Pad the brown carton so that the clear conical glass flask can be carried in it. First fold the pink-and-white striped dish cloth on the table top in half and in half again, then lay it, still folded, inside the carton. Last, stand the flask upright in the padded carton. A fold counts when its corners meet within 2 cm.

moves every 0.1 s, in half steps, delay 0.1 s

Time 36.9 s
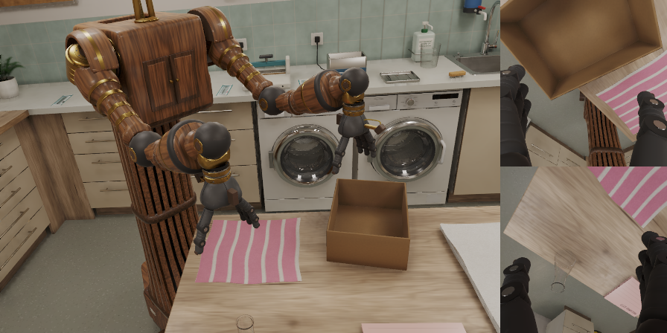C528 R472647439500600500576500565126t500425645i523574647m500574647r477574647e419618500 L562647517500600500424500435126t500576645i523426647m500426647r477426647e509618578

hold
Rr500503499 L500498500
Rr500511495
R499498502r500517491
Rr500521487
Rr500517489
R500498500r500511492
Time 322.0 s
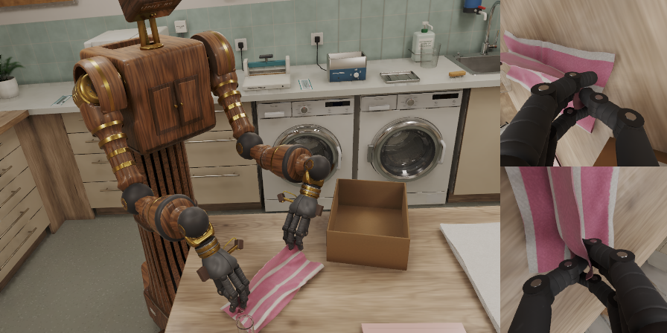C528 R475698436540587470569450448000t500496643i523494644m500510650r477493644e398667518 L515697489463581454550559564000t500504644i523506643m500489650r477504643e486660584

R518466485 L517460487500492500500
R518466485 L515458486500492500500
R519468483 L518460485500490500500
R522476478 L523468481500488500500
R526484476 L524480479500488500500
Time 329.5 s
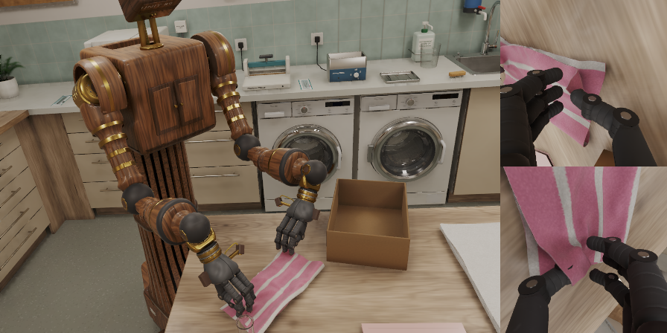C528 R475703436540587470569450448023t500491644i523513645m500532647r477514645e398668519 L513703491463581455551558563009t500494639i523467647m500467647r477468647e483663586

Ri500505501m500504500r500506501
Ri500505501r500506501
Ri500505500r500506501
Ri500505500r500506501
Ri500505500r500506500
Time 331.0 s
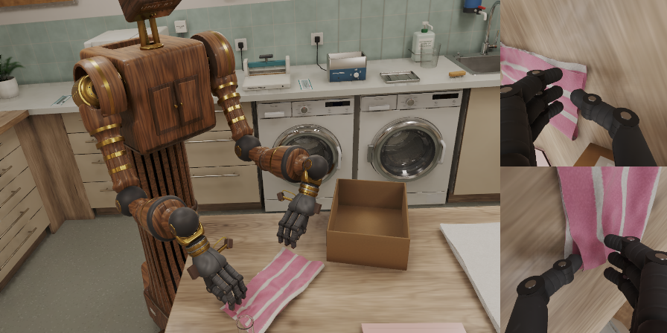C528 R466703444540587469569450448030t500489645i523532647m500537647r477532647e388674526 L515702499463581455551558563009t500494639i523467647m500467647r477468647e484667593

R477494519 L510440527
R474488520 L508436526
R476472521 L507436527
R484446516 L509434528
R489428510 L510436527
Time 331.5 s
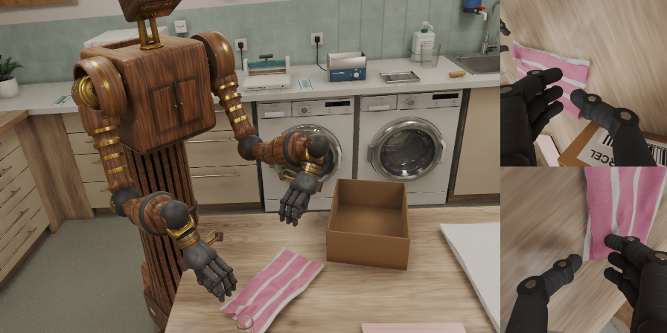C528 R460698450540586469569450448030t500489645i523532647m500537647r477532647e383676528 L518685507463581455551558563009t500494639i523467647m500467647r477468647e488667595

R490424508 L509440524
R491434507 L506450522
R492452505 L504462516
R496470502 L502476508
R499486502 L502490504
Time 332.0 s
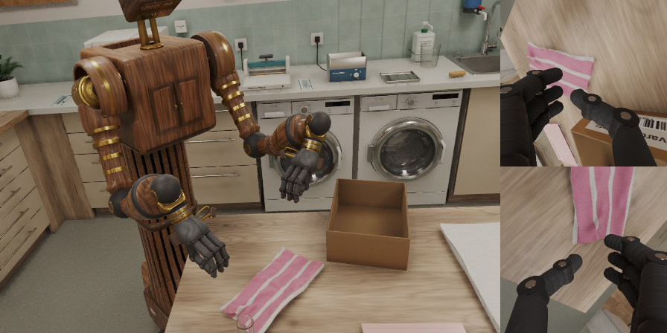C528 R457682452540586469569450448030t500489645i523532647m500537647r477532647e384674525 L519672513463581455551558563009t500494639i523467647m500467647r477468647e492666596

hold
hold
hold
Rt500495499i500507501m500506500r500508501
Rt500494500
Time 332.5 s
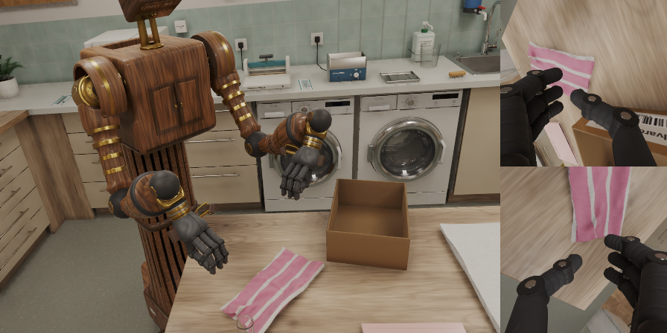C528 R457680452540587470569450448030t500489645i523532647m500537647r477532647e384674524 L520671513463581455551558563009t500494639i523467647m500467647r477468647e493665596

Rt500493500i500507500r500508500
Rt500492501i500505499r500508500
Rt500491501i500504499r500508500
Rt500491501r500508500
Rt500491501r500508500
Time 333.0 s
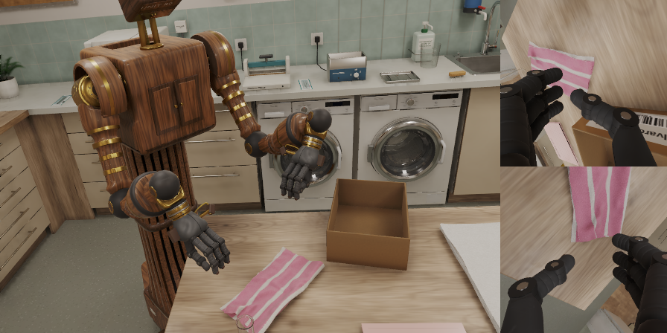C528 R457680452540587470569450448047t500478645i523542647m500543647r477546647e384674524 L520671513463581455551558563009t500494639i523467647m500467647r477468647e493665596

Rt500491500r500508499
Rt500491500r500508499
Rt500492500r500508499
Rt500491500r500508499
Rt500491499r500508498
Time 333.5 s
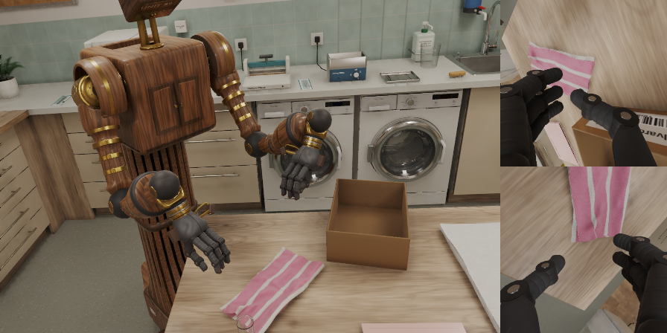C528 R457680452540587470569450448059t500466646i523542646m500543647r477558646e384674524 L520671513463581455551558563009t500494639i523467647m500467647r477468647e493665596

R500500500t500492499r500508498
R505502499504508500500t500494499r500508498
R511504497507518500500r500508498
R516504493512528500500r500508498
R522508490516536500500r500508497
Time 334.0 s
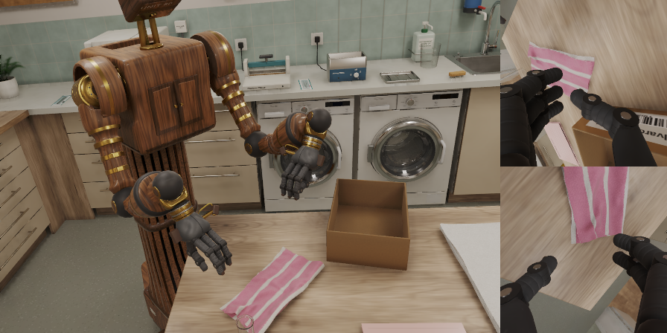C528 R459681451536588470561453436067t500458645i523542646m500543647r477569644e389673524 L520671513463581455551558563009t500494639i523467647m500467647r477468647e493665596

R526508487518542501500r500508497
R526510487518544501500r500508497
R528510488519546500500r500507497
R528510488521546501500r500505498
R527508486521546501500r500504499
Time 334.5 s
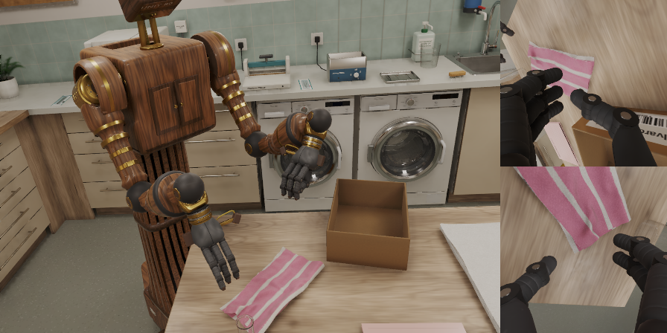C528 R466684448525593474531467411067t500458645i523542646m500543647r477579640e400668522 L520671513463581455551558563009t500494639i523467647m500467647r477468647e493665596

R529510487521546501500r500503499
R527510486519546500500r500503499
R527510486519546500500r500503499
R528510488521546501500
R528510488521548501500r500502499
